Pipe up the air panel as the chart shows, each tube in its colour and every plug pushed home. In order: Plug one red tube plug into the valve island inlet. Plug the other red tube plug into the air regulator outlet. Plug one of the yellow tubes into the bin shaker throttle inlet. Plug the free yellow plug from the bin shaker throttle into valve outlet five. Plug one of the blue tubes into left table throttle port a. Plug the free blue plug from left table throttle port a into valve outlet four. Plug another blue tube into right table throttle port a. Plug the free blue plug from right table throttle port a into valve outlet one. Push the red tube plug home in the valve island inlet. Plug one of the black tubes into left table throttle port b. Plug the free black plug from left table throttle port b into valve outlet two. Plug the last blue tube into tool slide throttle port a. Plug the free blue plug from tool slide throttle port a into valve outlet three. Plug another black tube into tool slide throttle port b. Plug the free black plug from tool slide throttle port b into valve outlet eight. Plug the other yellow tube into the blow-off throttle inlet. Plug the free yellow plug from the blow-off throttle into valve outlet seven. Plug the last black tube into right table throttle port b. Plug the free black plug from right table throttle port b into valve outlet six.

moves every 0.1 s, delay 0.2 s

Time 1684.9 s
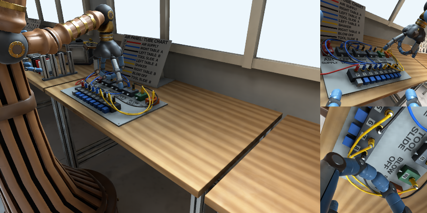C527 R444586504500600500585500552000t500493662i621500674m500508662r379500674e391530417 L337564543598498518504405468196t500610679i610500679m500391679r391500679e287495455

R518494490t500482512i507500497m500516512r493500497
R528491484500498501500t500443523i514500492m500556523r486500492
R534489480500497500500t500415518i520500487m500590517r479500487
R537489479500497500500t500428507i516500489r482500487
R537490479500498500500t500451495i513500490m499556494r487500490
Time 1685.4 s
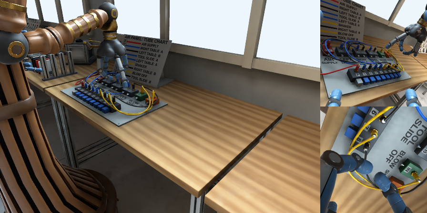C527 R451584500499600500584501554029t500474675i627500671m500523674r373500672e392531417 L336564543598498518504405468196t500610679i610500679m500391679r391500679e287495455

R537490479500498500500t500475494
R538490479499498500500
R539492478499498499500
R538493478499497499500t500497499
R537495479499497500500
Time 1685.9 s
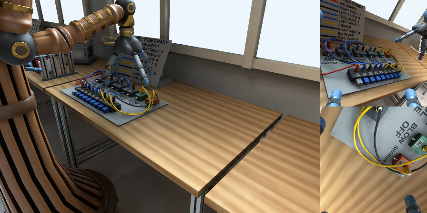C527 R471578488499600501582501558195t500392679i646500658m500608679r355500659e397533421 L337564543598498518504405468196t500610679i610500679m500391679r391500679e287495455

R537497480499497500500t500501500
R537499479500497500500t500501500
R537499478500497499500
R537499479499497499500
R538498479499497499500
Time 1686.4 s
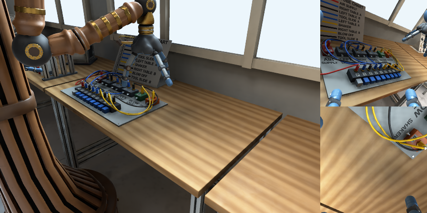C527 R491576476499600501578501563195t500390679i646500658m500609679r355500658e406535426 L337564543598498518504405468196t500610679i610500679m500391679r391500679e287495455

R538498480499497499500
R539498481499497499500
R539499480499496500500
R537500480500496500500
R529500484500498499500
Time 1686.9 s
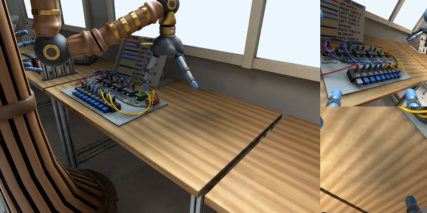C527 R512575465499600500573501568195t500390678i646500658m500609679r355500658e419537433 L337564543598498518504405468196t500610679i610500679m500391679r391500679e287495455

R519499489499499499500
R509499495499499499500
hold
hold
hold
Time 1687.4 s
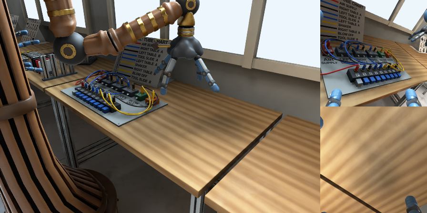C527 R525575457499600500570501571195t500390678i646500658m500609679r355500658e429537439 L337564543598498518504405468196t500610679i610500679m500391679r391500679e287495455

hold
hold
hold
R499500501
hold
hold
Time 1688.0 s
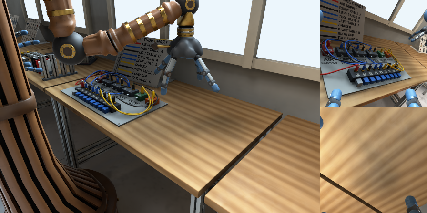C527 R525575457499600500570501571195t500390678i646500658m500609679r355500658e429537438 L337564543598498518504405468196t500610679i610500679m500391679r391500679e287495455

hold
hold
hold
hold
hold
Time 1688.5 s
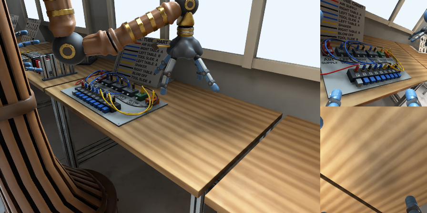C527 R525575457499600500570501571195t500390678i646500658m500609679r355500658e428537438 L337564543598498518504405468196t500610679i610500679m500391679r391500679e287495455

hold
hold
hold
hold
hold
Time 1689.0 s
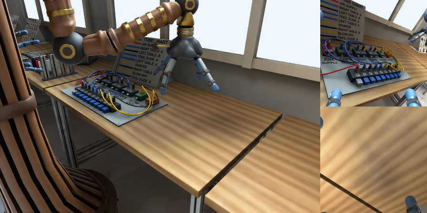C527 R525575457499600500570501571195t500390678i646500658m500609679r355500658e428537438 L337564543598498518504405468196t500610679i610500679m500391679r391500679e287495455

done
